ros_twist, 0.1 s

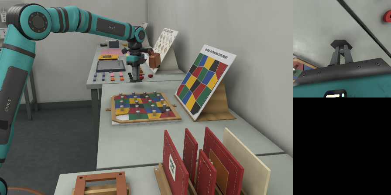R 461 701 51, 0 0 -100, 33 94 0, 13. Camera 744 -624 383, -16 94 -31, 99 17 -1

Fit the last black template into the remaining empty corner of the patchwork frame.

twist: {linear: {x: 0.023, y: -0.271, z: 0.014}, angular: {x: -0.02, y: -0.03, z: 1.00}}
gripper: {position: 0.000}
